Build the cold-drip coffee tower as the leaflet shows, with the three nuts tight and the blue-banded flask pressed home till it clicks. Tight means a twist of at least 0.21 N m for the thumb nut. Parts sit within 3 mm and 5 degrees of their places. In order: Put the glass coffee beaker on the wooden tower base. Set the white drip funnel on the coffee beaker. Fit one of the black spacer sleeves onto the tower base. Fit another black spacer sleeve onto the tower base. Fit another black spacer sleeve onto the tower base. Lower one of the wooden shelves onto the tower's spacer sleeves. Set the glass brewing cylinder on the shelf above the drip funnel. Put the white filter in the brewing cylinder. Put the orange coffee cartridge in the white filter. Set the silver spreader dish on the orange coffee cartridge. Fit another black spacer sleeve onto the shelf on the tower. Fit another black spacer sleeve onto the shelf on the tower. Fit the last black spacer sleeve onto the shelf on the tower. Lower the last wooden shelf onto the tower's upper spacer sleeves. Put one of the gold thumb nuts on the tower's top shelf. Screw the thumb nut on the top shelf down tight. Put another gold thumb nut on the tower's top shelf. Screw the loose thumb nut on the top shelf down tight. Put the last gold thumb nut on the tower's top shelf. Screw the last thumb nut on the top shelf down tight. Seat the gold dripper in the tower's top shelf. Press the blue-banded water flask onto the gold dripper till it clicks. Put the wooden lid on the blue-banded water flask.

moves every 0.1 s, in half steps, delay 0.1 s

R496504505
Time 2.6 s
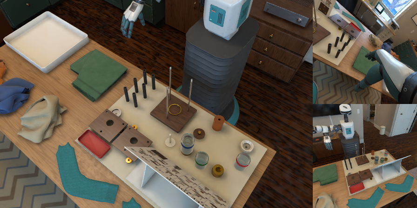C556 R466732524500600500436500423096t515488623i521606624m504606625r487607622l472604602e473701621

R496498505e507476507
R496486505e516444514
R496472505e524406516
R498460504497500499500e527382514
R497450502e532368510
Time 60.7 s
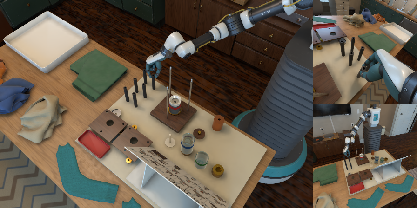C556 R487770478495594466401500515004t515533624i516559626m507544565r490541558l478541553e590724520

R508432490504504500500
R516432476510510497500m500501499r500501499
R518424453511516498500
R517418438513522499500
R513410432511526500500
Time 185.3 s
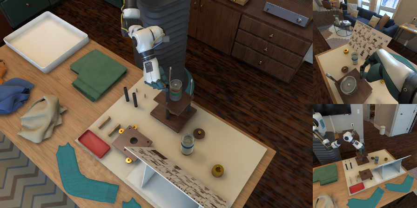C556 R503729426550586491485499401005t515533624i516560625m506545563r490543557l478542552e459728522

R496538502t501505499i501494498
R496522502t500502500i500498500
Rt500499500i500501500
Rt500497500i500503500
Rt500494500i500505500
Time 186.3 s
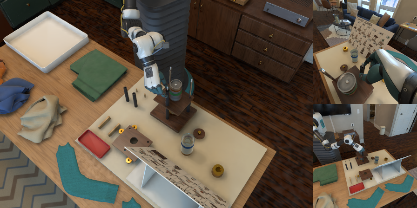C556 R502736426550586491485499401017t515525624i515569626m507544569r490542561l478540556e458731525

Rm500500502l500500502
Ri500499500m500500502
Rr500501501
Rm500500502r500501501l501500501
hold
R496498502l501499501
R494476500m499500501
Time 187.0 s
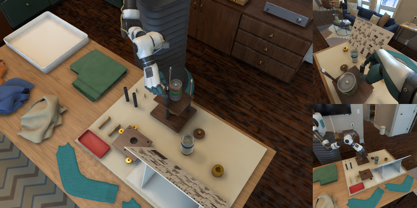C556 R502736426550586491485499401017t515525624i515569626m507544573r490540566l479540559e458731525

R490458500500502500500t500499500i500501500
R478474505500506498500
R462506515502512498500t500498500
R437536528504520496500i500501500
R421550538504526496500t500498500i500502500
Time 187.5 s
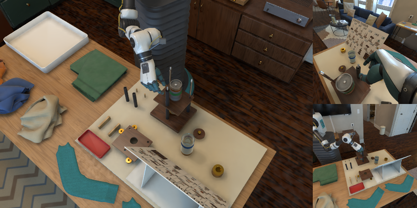C556 R497732428550586489478500402018t515524624i515570626m506544574r490540566l479539559e454731524

R417556546504528496500
R419554548504530498500t501498500i500502500
R418554552502532500500
R418554554502532502500i500502500
R416554556500532502500t500499500
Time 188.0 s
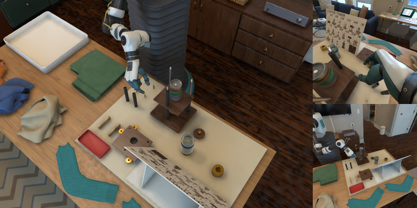C556 R476746440547585477453503412022t515521624i515572626m506544574r490540566l479539559e432737539

R416552554500530502500
R416550556500530504500
R416548556498532504500
R428540552498528502500
R443530544500522502500
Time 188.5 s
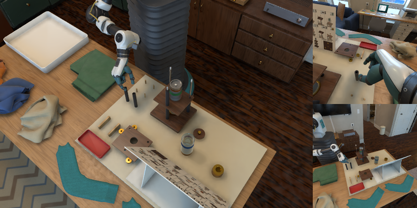C556 R455758454536586464430500429023t515521624i515573626m506544574r490540566l479539559e410733554

R465518527
hold
R494502502
hold
R494506502
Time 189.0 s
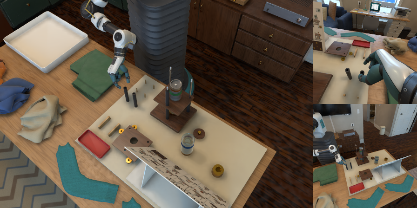C556 R450761459533587462425500434023t515521624i515573626m506544574r490540566l479539559e403729559

R496522502
R498538502
R498544502
R498544502
R498528502
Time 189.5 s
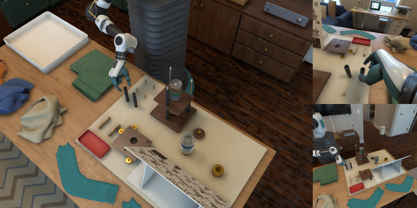C556 R450768459533587462425500434023t515521624i515573626m506544574r490540566l479539559e407734562

hold
hold
Rt500505500i500494499
hold
R494504500i500494500
Rt500504500i500496500
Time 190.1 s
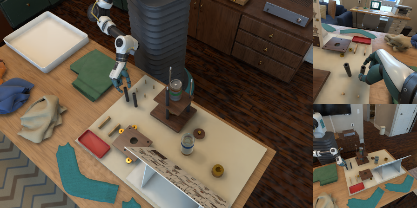C556 R451771459533587462425500434018t515524624i516569625m506544574r490540566l479539559e410736563

Rt500503500i500496500
Rt500504500i500495500
Rt500504500
Rt500504500i500496500
Rt500504500i500495500
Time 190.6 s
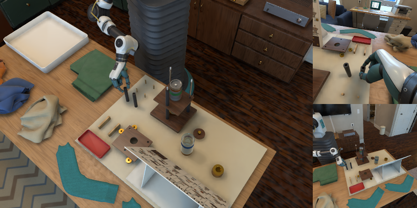C556 R450771459533587462425500434010t515529624i516563626m506544574r490540566l479539559e410736563

Rt499504500i500495500
Rt500501500i500498500
Rt500507498i501493498m500500499r500500499l500500499
Rt501513496i502487495m501500497r500500497l500500497
Rt502517494i503484493
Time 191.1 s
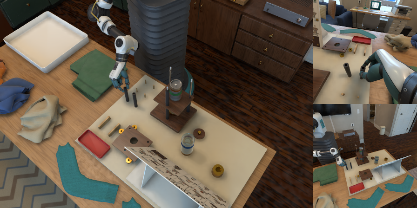C556 R450771459533587462425500434006t515531625i516560626m506544574r490540566l479539559e410736563

Rm500500497r500500497
Rt502518494i502484494m500500497r500500497l501501498
Rt502517495i502483494m500500497l501501498
R496496502m500500497r500500497l501501498
R496472500m500500497r500500497l500500498
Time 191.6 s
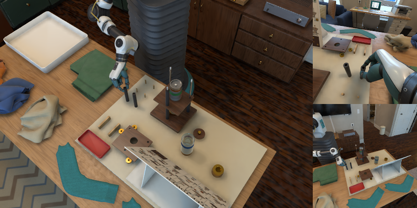C556 R450771459533587462425500434003t515533624i516560625m506544569r490540561l479540555e410736563

R496446500
R504436506t503517494m500500497r500501497l500500498
R518436515
R535428519502498500500
R548418515500498500500m500501498r500501499l500501499
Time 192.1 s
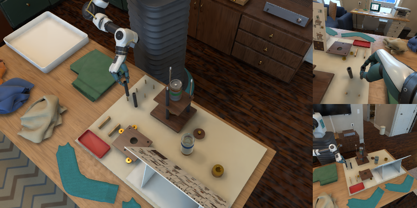C556 R453758460533587462425500434004t515533624i516559625m507544565r490541557l479540552e405731558

R550410499
R551410483498500500500
R551414467m500500499r499501499l500501499
R555422458500500498500
R559428452500498496500
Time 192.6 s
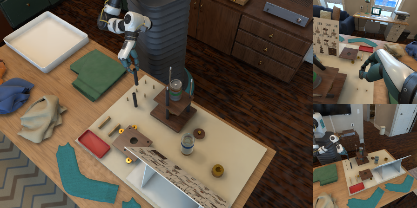C556 R467735458533586462425499433004t515533624i516560625m507545563r490542556l478541551e428740547

R565436454500494496500
R569440458502492498500
R575442460502490498500
R577444464502486498500
R581446466500484498500
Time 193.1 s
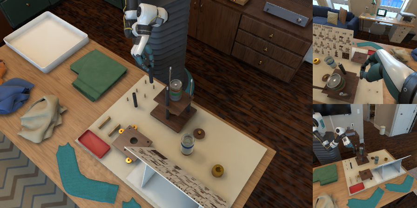C556 R487717446537587466429502429004t515533624i516560625m507545563r490542556l478542551e463736530

R583444470500484498500
R587446475500484500500
R591448479498482502500
R593458481496482502500
R592464485496482500500
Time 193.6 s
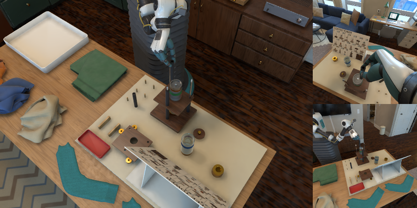C556 R511703439541587473441502419004t515534624i516560625m507545563r490542556l478542551e488721523

R582476490496484500500
R554496494496488500500
R524516497498494500500
R504516500
hold
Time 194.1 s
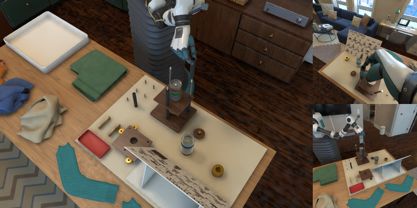C556 R530698436543587476451500413004t515533624i516560625m507545563r490542556l478542551e500714524

R494502502500500498500
hold
R496502500
R496502500
hold
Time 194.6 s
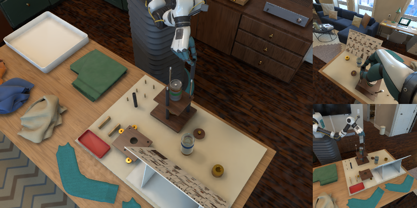C556 R530699436544587476452500412004t515533624i516560625m507545563r490542556l478542551e499714524

R496504502498500500500
R496506504496500500500
R496510504
R496512502
R496514500
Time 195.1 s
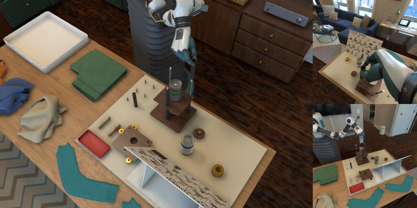C556 R530700436544586474452498412004t515533624i516560625m507545563r490542556l478542551e499716525

R494514500
R494514502
R494512502
R496510502
hold
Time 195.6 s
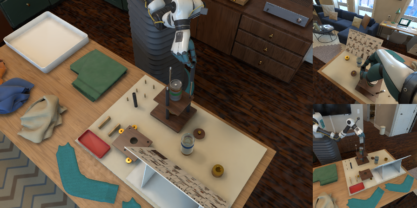C556 R530703436544586474452498412004t515533624i516560625m507545563r490542556l478542551e499718527

hold
R496504502
R496522500
R496544500500500502500
R496562500
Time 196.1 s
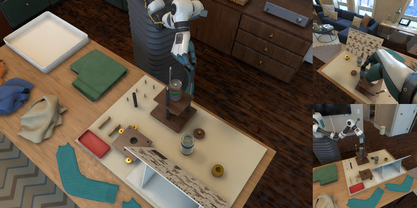C556 R530706436544586474452498412004t516534624i516560625m507545563r490542556l478542551e498719527

R498574502
R496574502
R494574502
R492572500
R494572500
